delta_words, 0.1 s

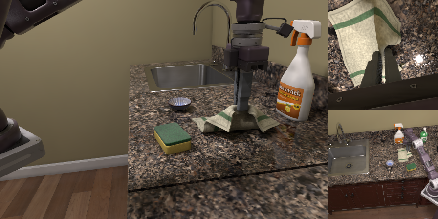R 182 206 507, 0 100 0, 14 0 -99, 8. Camera 289, -2 38 92, 100 5 0

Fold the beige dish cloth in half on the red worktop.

R left 1 away 5 tipaway 0 close 4
